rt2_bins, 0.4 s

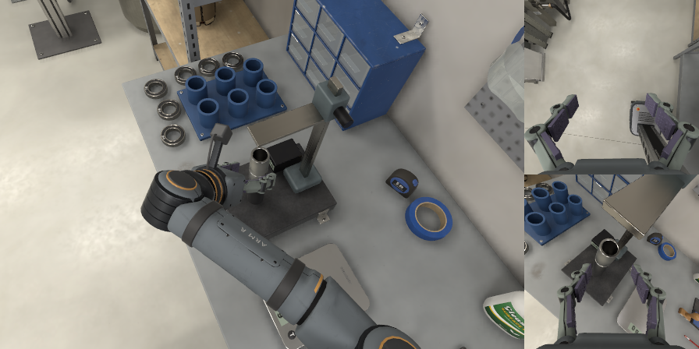R 440 -511 249, 28 -67 -69, -76 -59 26, 68. L 424 345 467, 41 15 -90, 8 -99 -13, 106. Camera 171 -359 839, 39 -26 -88, -44 -89 6

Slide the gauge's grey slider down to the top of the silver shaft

0 110 113 153 123 186 138 106 128 128 128 128 128 128 0
